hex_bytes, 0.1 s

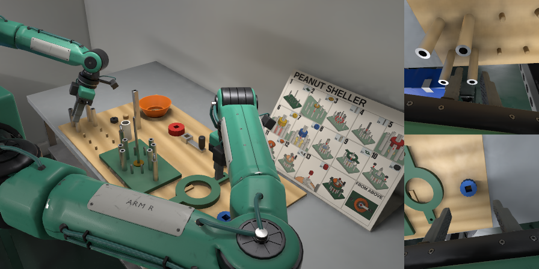R 72 573 677, 0 100 0, 62 0 -78, 70. L -425 651 1118, -41 90 -16, 35 0 -94, 29. Camera 723, 1 54 84, 100 -1 0

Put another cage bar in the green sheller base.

8008008008008008005D0800800800800800800B84
